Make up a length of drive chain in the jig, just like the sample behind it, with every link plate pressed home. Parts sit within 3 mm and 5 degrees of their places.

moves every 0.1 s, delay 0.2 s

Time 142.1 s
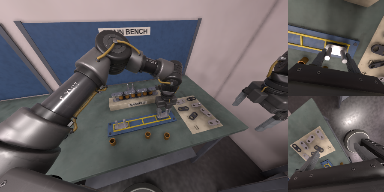C541 R598576311500600500496500400110e628495257 L527617349500600499597501524060e472522332

L501505500501500500500
L501506500
L500506500
L499505500
L499503500
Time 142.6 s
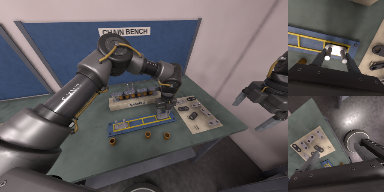C540 R598576311500600500496500400110e628495257 L528620349500600500597500524060e473524332

L499502500
hold
hold
L500501500500500499515
L500501500500500499512
hold
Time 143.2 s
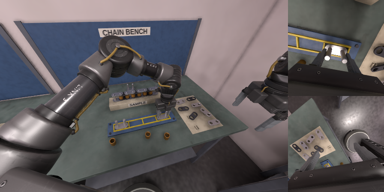C540 R598576311500600500496500400110e628495257 L528621349500600500597500524060e473525333

hold
hold
hold
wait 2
L500495500
L500489500
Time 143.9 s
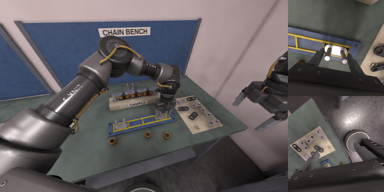C540 R598576311500600500496500400110e628495257 L528621349500600500597500524072e473525333

L499479500
L497473502500500500504
L491471509
L485472518500500500503
L479476525
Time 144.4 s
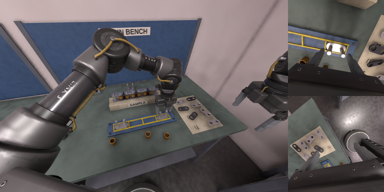C540 R598576311500600500496500400110e628495257 L526611351500600500597500524076e470519332

L475479530
L473480533e486487499
L474480532500500500503
L474481532501500501500
L472483533502500501500
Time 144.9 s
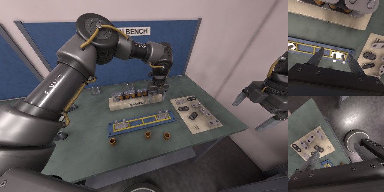C541 R598575311500600500496500400110e628495257 L515600365501600500597499523075e463512332

L471487536505501501500
L470491539508502501500e488501504
L470495540510503502500e485506507
L469497540511504503500e483508509
L470498540512504503500e484506507
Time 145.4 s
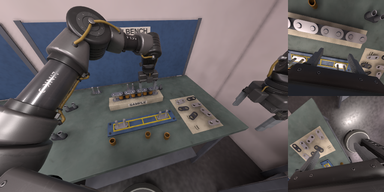C540 R598575311500600500496500400110e628495257 L500593384499600510598499521078e457511333

L470499541512504503500e483509507
L471499541512503502500e483510507
L470500541512503502500e482512509
L472503538511503502500e483515509
L475507534508502502500e487519509
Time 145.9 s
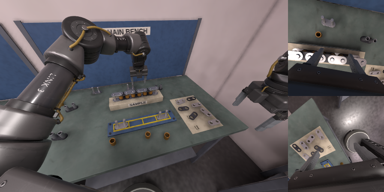C540 R598575311500600500496500400110e628495257 L484593407496595531599500514078e449516337

L479513529505501501500e494521508
L483517526e500524507
L484521525e506528507
L485521525e511529505
L485521523
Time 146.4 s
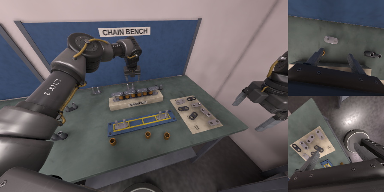C540 R598576311500600500496500400110e628495257 L475600420496593537599500512078e447528342

L486518520
L489513515
L492509510
hold
hold
